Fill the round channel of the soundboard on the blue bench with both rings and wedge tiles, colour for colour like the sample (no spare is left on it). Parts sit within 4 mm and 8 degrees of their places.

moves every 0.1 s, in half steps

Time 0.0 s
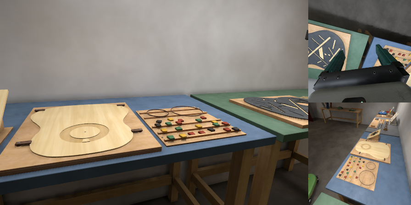C516 R654513435500600500430500428094e705478370

hold
B501502499
B505508496
B511515491
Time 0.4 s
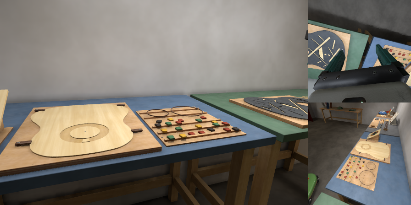C516 R654513435500600500430500429094e704478370

B516522487
B521528483
B526535479
B530541476
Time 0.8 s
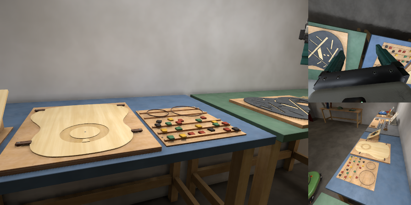C516 R648513435500600500426500432094e695478367

B533545474
B536548471
B539551469
B540554469
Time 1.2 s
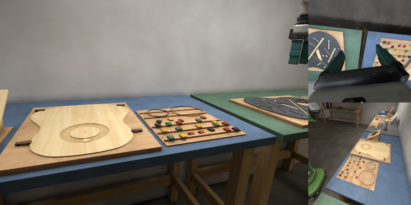C516 R637513435500600500420500440094e679478363

B540554468
B540553468
B539552469
B537550471
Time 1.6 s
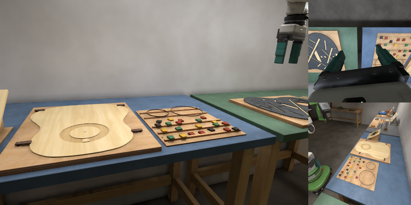C516 R626513436500600500414500448094e661478360

B534546473
B531542475
B527537478
B523530482
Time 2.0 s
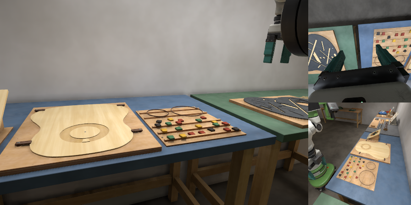C516 R619513438500600500411500455094e647478360

B518524486
B512517490
B506509495
hold
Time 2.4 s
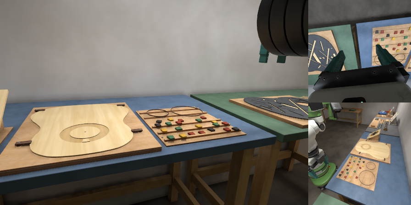C516 R616513439500600500410500457094e641478360

hold
hold
R487506503500500500460e497486503
R471514509500502500460e493470504
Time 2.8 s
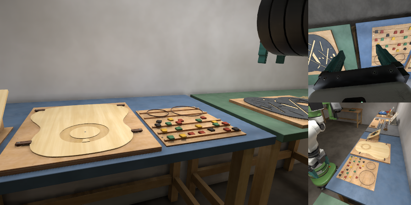C516 R614514439500600500410500457094e641477360

R455520517500502500460e485458513
R443526525500502500460e479470528
R431534530500502500460e478496539
R422542535501502502460e474514550
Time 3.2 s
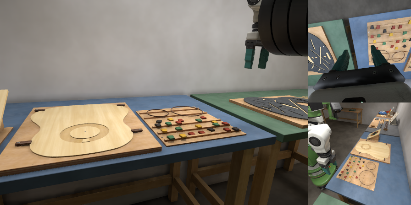C516 R601520445500600500409500459061e637471365

R415546535500502500460
R412548535500500500460
R409548535500500500462
R409548535501502502500
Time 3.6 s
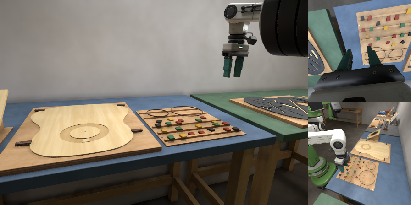C516 R585530451500600499409500459046e629476378

R408548536e451522560
R410550536e447522558
R413552537502502499500e444526555
R415552535e440544556
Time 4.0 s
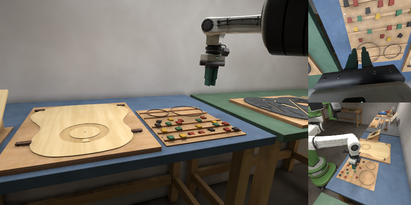C516 R563542460501600500408500460016e618482391

R412552535501502502500
R413552537501502502500
R415556535
R419556534500502500500
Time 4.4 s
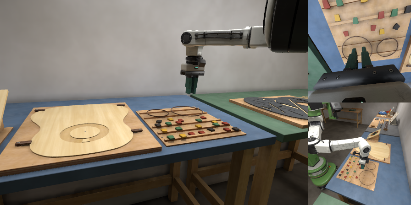C516 R547552467500600500408500461016e603491402

R425558532
R432558528e431526530
R446550522503502500500e446524520
R459538516e458520515
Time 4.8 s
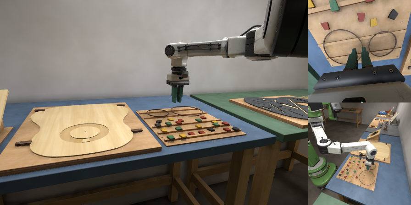C516 R531565473500600500407500463016e588498408

R474526509e474516506
R487522503500502500500e486516502
R497510503e494508500
R501508502e497502503
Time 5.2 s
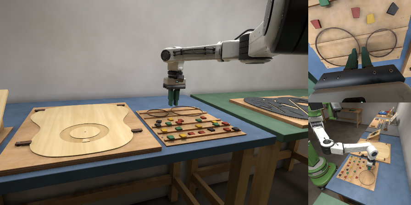C516 R528569474500600500407500464016e584500409

Re500502500
hold
hold
hold
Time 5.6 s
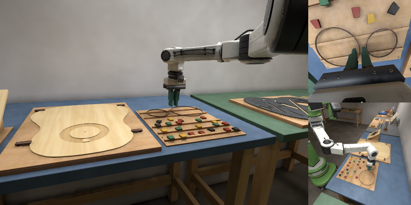C516 R528570474500600500407500464016e584501409

hold
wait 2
R500512503
R500524503
R500530503
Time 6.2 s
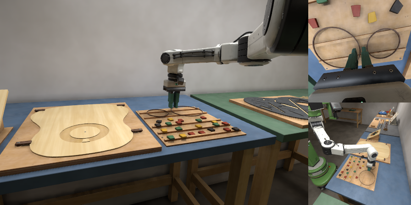C516 R529573475500600500407500464016e583502409

R500528500
R499524498
R500518500
R500510500
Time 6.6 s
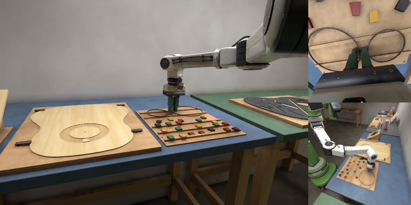C516 R529578475500600500407500464016e582505409

R502506499
hold
R500500500
R500498500500500500484
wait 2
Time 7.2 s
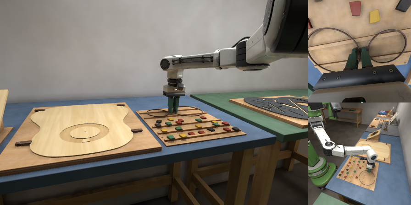C516 R529578475500600500407500464016e582506409

hold
hold
hold
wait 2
R500490500
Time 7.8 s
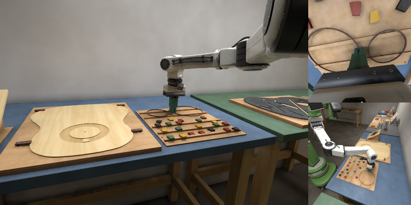C516 R529578475500600500407500464003e582506409

R496480498e504482502
R485472489
R471468475
R450470459
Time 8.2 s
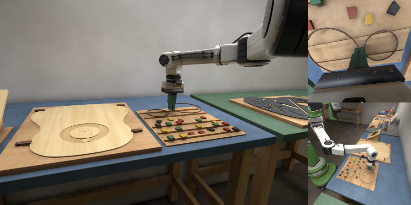C516 R525573472500600500407500464003e583502409

R431478446498500501500
R417482436e481492505
R412484433e472490508
R412486433e465494508
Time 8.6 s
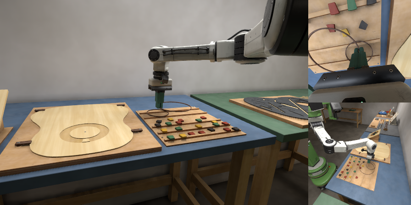C516 R509569460500600500407500464003e579501410

R412492433500500503500e461500509
R412492433e460500508
R414492432e454500507
R414492432e445502507
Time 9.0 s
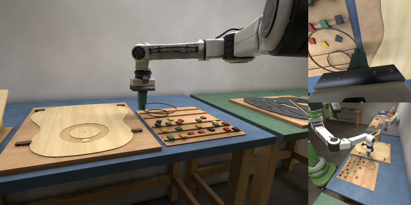C516 R490567445499600500407499464003e570501412

R415496433498500501500e441506505
R415498433e437506503
R413496434e433502501
R413496434e431502498
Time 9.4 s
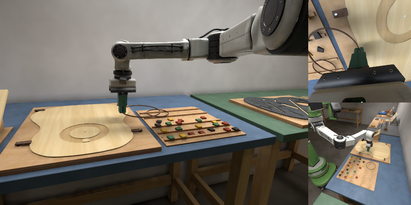C516 R472566431498600499407498464003e557501413

R413498434e425502495
R413500434500500503500e425502492
R413502434e427504488
R418504433e423508484
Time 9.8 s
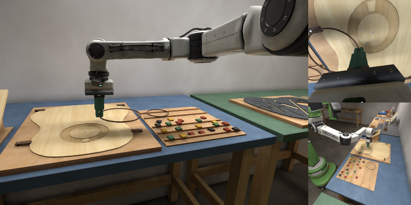C516 R453566416497600499407497464003e540502411

R419504432e421504481
R420508434e423506476
R426510440498500501500e426506474
R437510451
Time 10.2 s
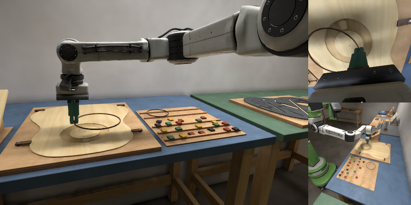C516 R438568404497600499407497464003e523503406

R453512463
R469512476500500503500
R481510487
R490506495
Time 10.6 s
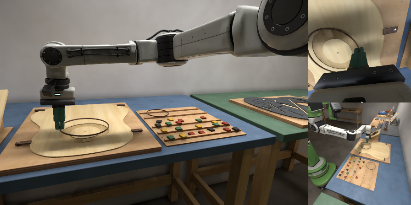C516 R428571397496600498407496464003e517505402

R496502498
hold
hold
R498512501
